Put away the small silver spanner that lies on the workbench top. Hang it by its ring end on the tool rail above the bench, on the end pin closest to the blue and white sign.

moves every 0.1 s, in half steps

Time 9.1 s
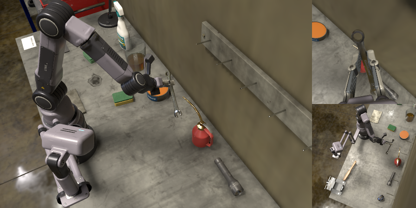C548 R501694443556558559582449473012

R541448520564546500500
R541450520564544500500
R541452520564542498500
R540456518561540496500
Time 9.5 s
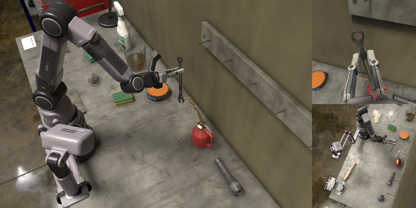C548 R510683448576528559565471430012

R536462517553536498500
R531470515543528499500
R522478511532520498500
R514486505520514497500
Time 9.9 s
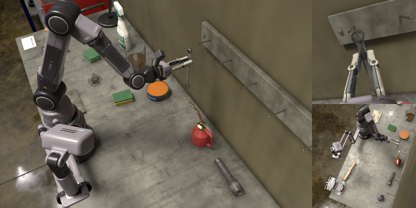C548 R517677451588509548548496412012

R507492502510508497500
hold
hold
R501502502
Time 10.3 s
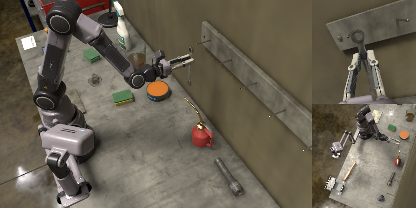C548 R517676451589506545545500411012

R499504511
R497504521
R499506533
R504508538
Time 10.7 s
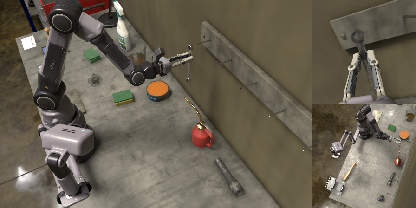C548 R517677456589506545545500411012

R513508534
R521506523
R523504517
R522504513
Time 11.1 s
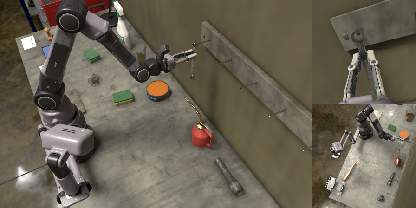C548 R521678461589506545545500411012

R522502513
R522502513
R522504511
R522504511
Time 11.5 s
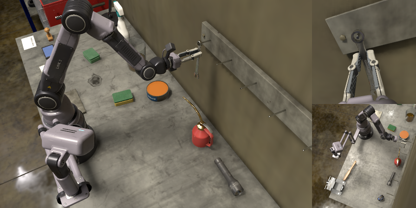C548 R527679464589506545545500411012

R522504511
R519506509
R512506507
R505506505
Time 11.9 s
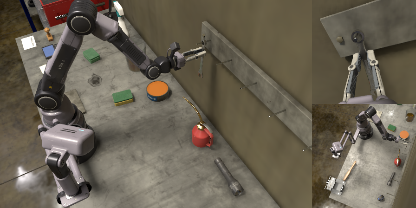C548 R530680465589505545545500411012

R501506502
hold
hold
R498506501499500502538
hold
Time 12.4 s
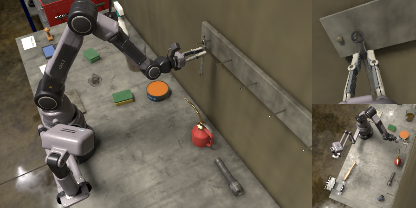C548 R530680465589506545545500411014

R500502500
hold
hold
hold
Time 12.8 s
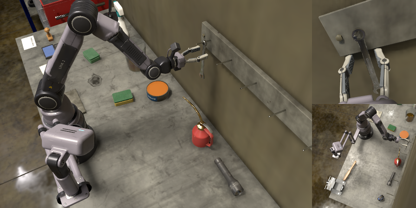C548 R530681465589506545545500411040

hold
hold
R493500498
R483500492
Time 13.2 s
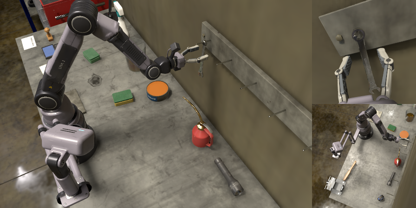C548 R530681465589506545545500411050

R466498482
R447496471
R435494466
R433492464
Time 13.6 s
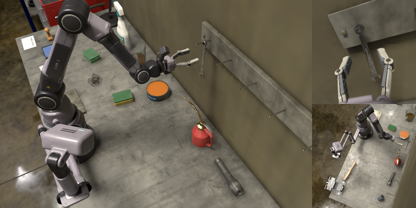C548 R519680460589506545545500411050

R442492470
R459494480
R478496489
hold
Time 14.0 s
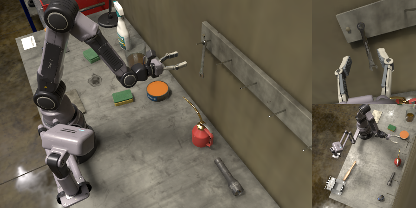C548 R510679455589506545545500411050

hold
hold
hold
hold
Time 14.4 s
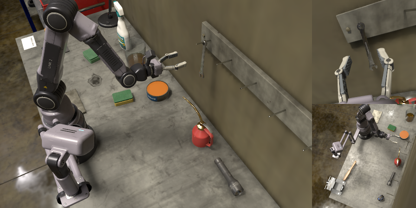C548 R510678455589506545545500411050

hold
hold
hold
hold
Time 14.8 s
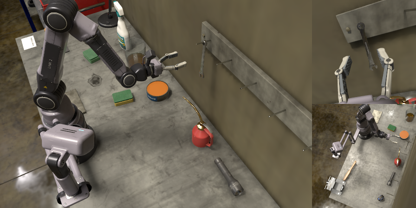C548 R510679455589506545545500411050

done
